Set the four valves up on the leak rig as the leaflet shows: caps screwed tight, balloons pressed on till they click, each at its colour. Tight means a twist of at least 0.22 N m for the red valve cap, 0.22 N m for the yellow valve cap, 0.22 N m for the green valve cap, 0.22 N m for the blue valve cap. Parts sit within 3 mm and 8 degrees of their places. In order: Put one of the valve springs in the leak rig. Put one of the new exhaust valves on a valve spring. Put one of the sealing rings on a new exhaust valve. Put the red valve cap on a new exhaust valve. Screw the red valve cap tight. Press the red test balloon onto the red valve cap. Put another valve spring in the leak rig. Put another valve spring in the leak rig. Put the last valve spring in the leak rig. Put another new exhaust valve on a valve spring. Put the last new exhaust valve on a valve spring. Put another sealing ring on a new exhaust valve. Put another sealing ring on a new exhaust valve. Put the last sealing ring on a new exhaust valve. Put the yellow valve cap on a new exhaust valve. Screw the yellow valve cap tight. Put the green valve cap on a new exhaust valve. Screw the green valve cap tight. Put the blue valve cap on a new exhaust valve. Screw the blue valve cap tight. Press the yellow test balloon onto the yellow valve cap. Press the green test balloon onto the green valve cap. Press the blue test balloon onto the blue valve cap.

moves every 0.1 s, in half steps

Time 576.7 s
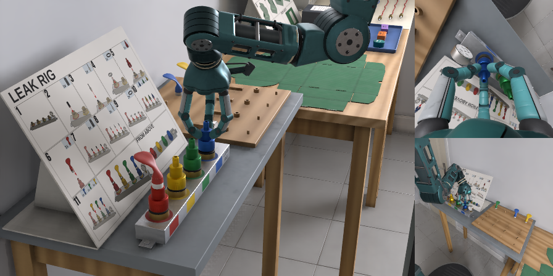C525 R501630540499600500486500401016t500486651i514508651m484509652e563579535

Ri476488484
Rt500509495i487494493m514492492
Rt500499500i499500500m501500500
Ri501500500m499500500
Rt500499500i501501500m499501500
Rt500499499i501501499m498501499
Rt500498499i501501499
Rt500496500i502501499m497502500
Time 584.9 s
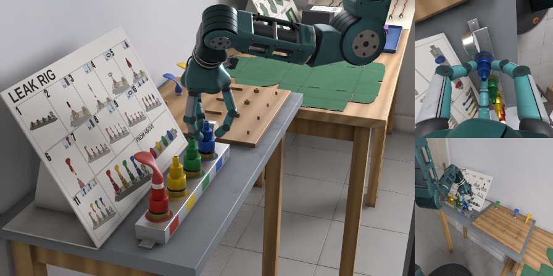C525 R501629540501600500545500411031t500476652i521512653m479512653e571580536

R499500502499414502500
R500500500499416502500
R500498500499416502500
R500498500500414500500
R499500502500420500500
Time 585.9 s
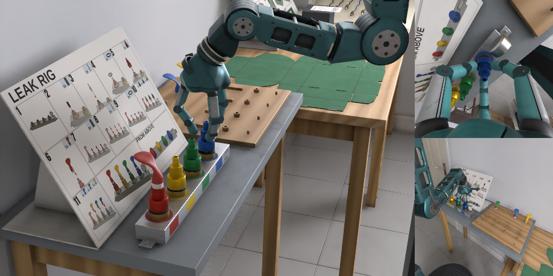C525 R500629540500600500598500481031t500476652i521512653m479512653e583581538

Rt500502500i497498500m503498500
Rt500505500i495497500m505497500
Ri495497500
Rt500505500i495497499m505497499
Rt500505500i495497499m501500499
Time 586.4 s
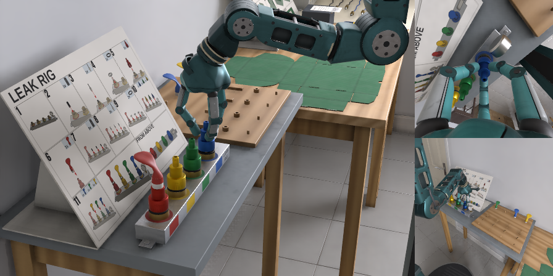C525 R500629540500600500598500481021t500482652i516509653m483510653e583581538

Rt500505500i499499499
Rt500501500i498499499m503498499
Rt500507496i488493494m514492494
Rt500515492i478488487m523487487
Rt500517490i476486484m525486484
Rt500513493i481489488m520489488
Rt500513493i481490489
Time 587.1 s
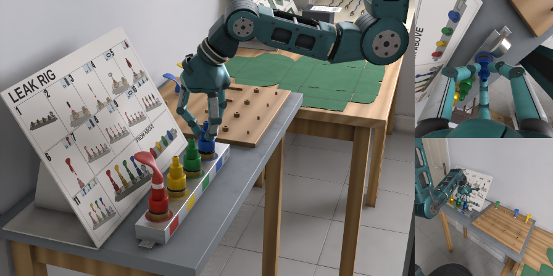C525 R500629540500600500598500481017t500485652i514508652m484509652e583581538

hold
R500498500500506500500
R500498500500534500500
R501498498500564500500
R501498498500582500500
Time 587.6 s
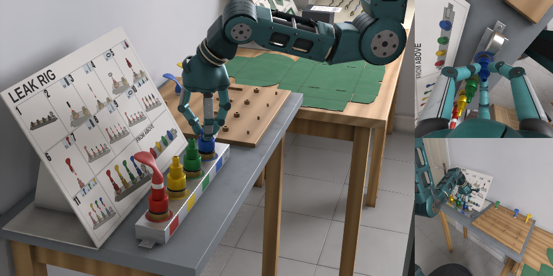C525 R501629540500600499588500453017t500484652i514508652m484509652e582581538

R501498498500586500500t500514492i480489488m521488487
R501500498501588498500t500516491i478488486m523487485
R501500498501588498500t500518490i475487484m526485483
R501498498501586498500t500519490i474486483m527485482
R501498498501586498500i474486483
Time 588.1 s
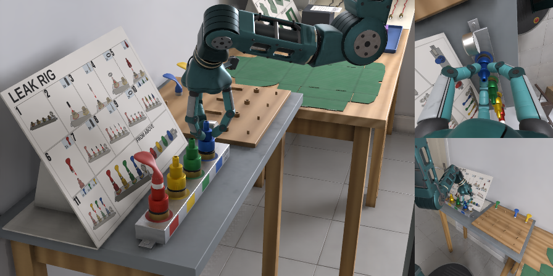C525 R501629540500600499532500405016t500485651i514508652m484509652e572580536

R501498498501586498500i475486483
R500498500500580500500
R500498500500552500500
R498498499501522498500
hold
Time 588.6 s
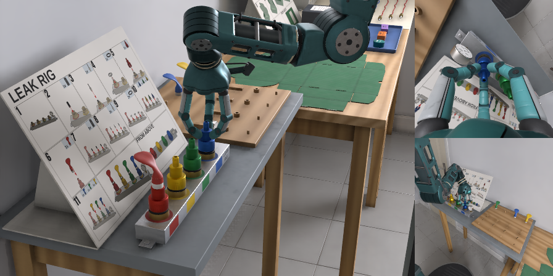C525 R501629540500600500486500401016t500485651i514508652m484509652e563579535

hold
Rt500514492i480490488m521488487
Rt500505498i493496497m508496497
Rt500499500i501500500m499500500
Rt500499500
Rt500498499i501501499m499501499
R500500500t500498499i501501499m498501499
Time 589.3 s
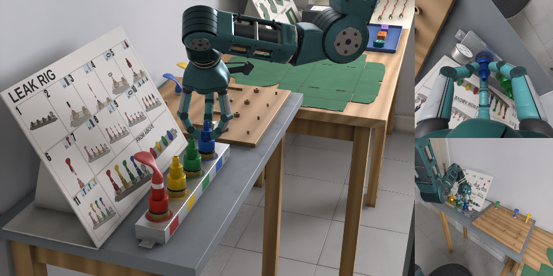C525 R501629540500600500486500401022t500482652i517510652m482510652e563579535

Rt500495500i504502500m496502500
Rt500495501i504502500
Rt500496501m498501500
hold
hold
Rt500499500
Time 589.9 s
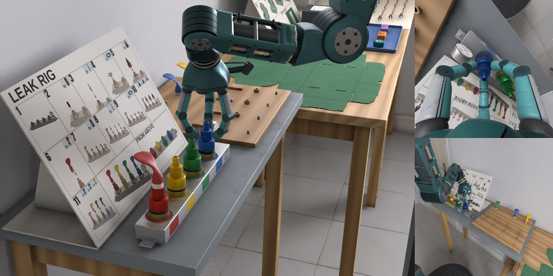C525 R501629540500600500486500401031t500477652i521512652m479512652e563579535

R500500500500494500500
R500500500500466500500
R500500500500436500500
R500500500500418500500
R500500500499414502500
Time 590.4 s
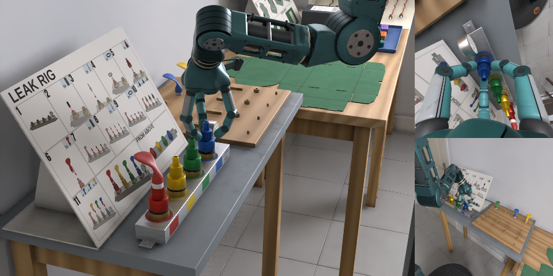C525 R501629540501600500531500405031t500476652i521512652m479512652e569580536

R500500500499414502500
R500500500500416500500
R499500502500416500500
R499500502499414502500
R499500502499414502500
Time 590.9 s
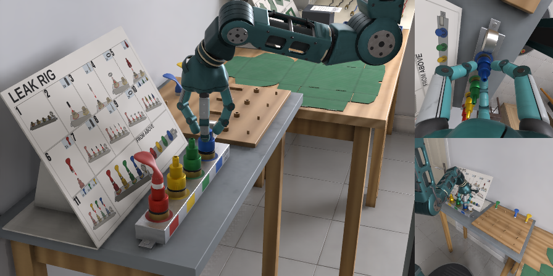C525 R501629540501600500588499452031t500476652i521512652m479512652e580581538

R500498500499420502500
R499498502499448502500
hold
hold
hold
hold
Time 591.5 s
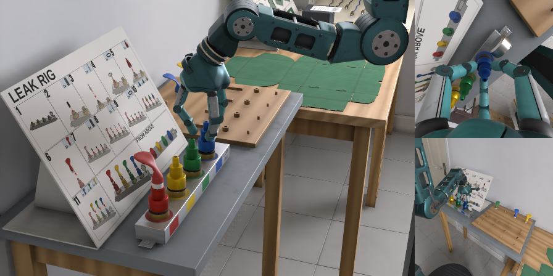C525 R500629540500600500598500481031t500476652i521512652m479512652e583581538

hold
R502502501
hold
R502502501
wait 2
Rt500502500i498499500m502499500
Rt500504500i496498500m503498500
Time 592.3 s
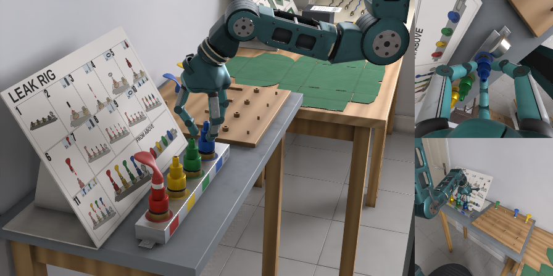C525 R501629540500600500598500481031t500477652i521512652m480512652e583581538

hold
Rt500504500i496498500m503498500
Rt500504500i496498500m504498500
Rt500504500i496498500m499500500
Rt500504500i496497500
Rt500503499i496497498m505497498
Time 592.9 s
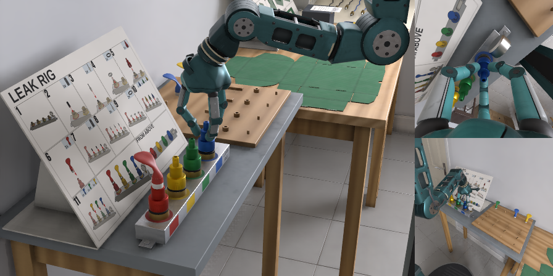C525 R501629540500600500598500481021t500482653i515509653m482510653e583581538

Rt500509495i488493493m515492493
Rt500512493i484491490m518489491
Rt500514492i482489488m519489489
Ri482490489m518489490
hold
Rt500513494
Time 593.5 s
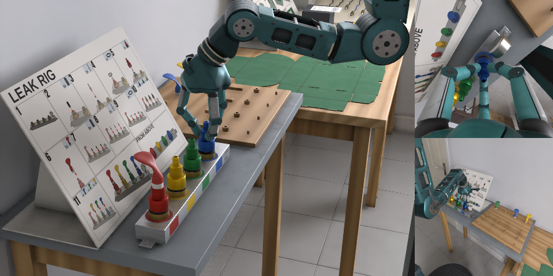C525 R501630540500600500598500481017t500484652i513508652m484510652e583581538

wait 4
R498498499
hold
hold
R499498497500534500500
R501498498501566498500
R501498498500584500500t500514493i482489489m520488489
R499498497500588500500t500516491i480487486m522487486
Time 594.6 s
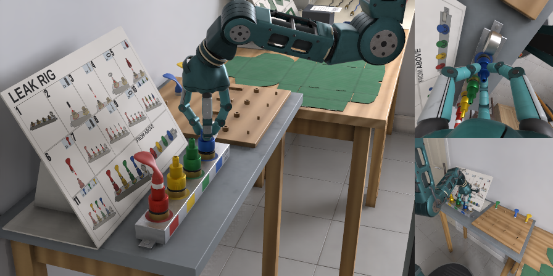C525 R501630540501600500589499454017t500484652i514508652m484510652e581581538

R499498497502588501500t500518490i477486484m524485484
R498498499502588501500t500519489i476485483m525485483
R498498499500588500500i476485483m525485483
R498498499501588498500t500518490i477485483m526485483
R498498499501586498500
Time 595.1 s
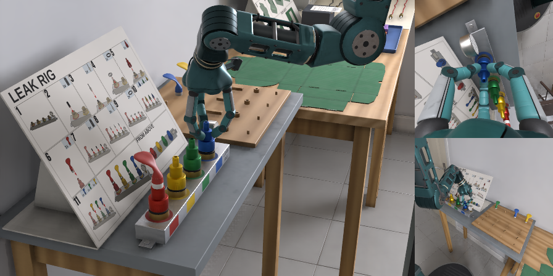C525 R501630540500600499532500405016t500485651i513508651m484509652e570580536

R498498499500582500500
R497498501500554500500
Ri477485484
Ri477485484
Ri477485484
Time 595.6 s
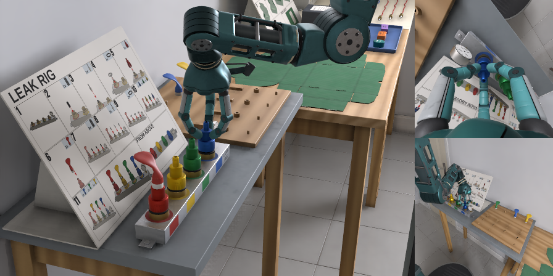C525 R501630540500600500486500401016t500485651i513508651m484509652e563579535

Rt500514493i482488488m520488488
Rt500505498i494496497m507496497
Rt500499500i501500500m499500500
Rt500499500
Rt500498500i501500500m499501500
Rt500498499i501500499m498501499
Rt500496500i502501499m497502500
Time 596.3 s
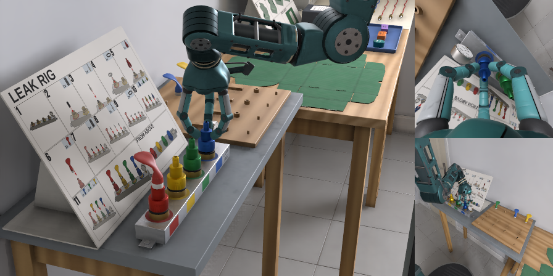C525 R501629540500600500486500401023t500482651i517510652m481511652e563579535

Rt500497500
Rm499500500
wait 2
Ri501501500
R500500500500496500500t500498500
R498500499500468500500t500498501i502501501
R498500499500436500500t500497501m500500501
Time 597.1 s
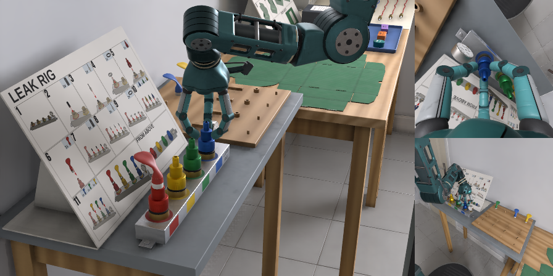C525 R501629540500600500494500400028t500478652i519511652m480512652e564579535

R500500500500416500500
R502500501500414500500
R502500501500414500500
R500500500499414502500
R500500500499414502500
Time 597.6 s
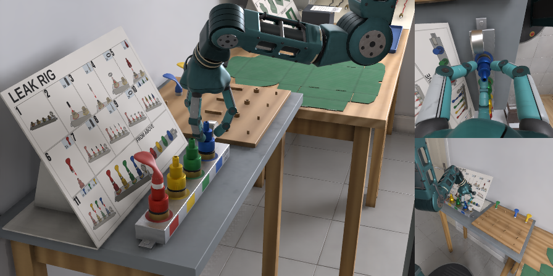C525 R501630540501600500564499423030t500476652i520512653m480512653e576581537

R500500500499416502500
R500500500500416500500
R499498502499420502500
R499500502501448503500
R499500502501478503500
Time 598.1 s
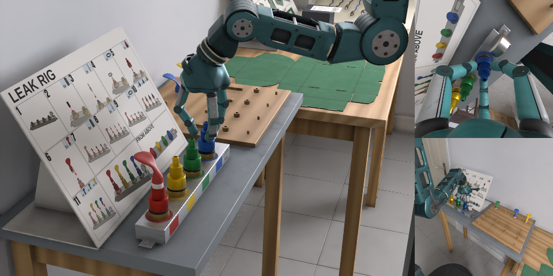C525 R500629540500600500598500479030t500476652i520512653m480512653e583581538

R500500500500496500500
hold
hold
hold
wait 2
R500502500
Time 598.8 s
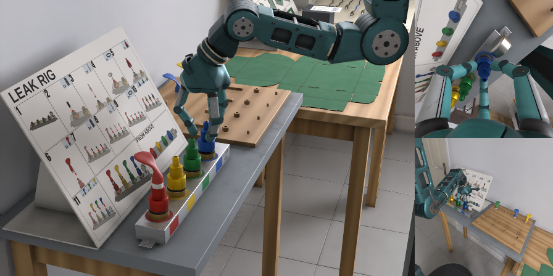C525 R500629540500600500598500481030t500476652i520512653m480512653e583581538

hold
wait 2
Rt500505500i496497500m505497500
hold
Rt500505500i495497500m505497500
Rt500505500i495497500m501499499
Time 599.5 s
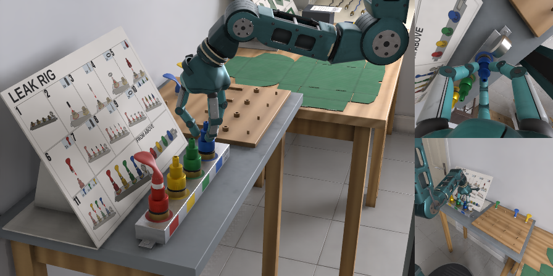C525 R500630540500600500598500481023t500480652i517510653m482510653e583581538

Rt500505500i499500500
Rt500505500
Rt500504498i492496496m509495497
Rt500511494i482490490m519489491
R502500501t500514492i478488487m522487488
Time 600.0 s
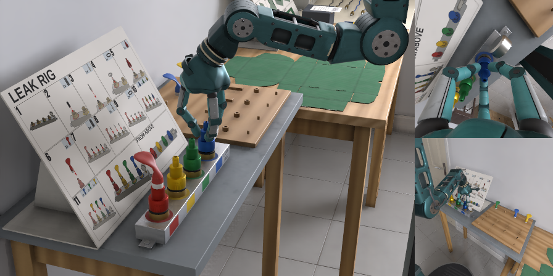C525 R500630540500600500598500481018t500484652i515509653m484510653e583581538

hold
hold
Ri481489489
hold
hold
R502500501500534500500
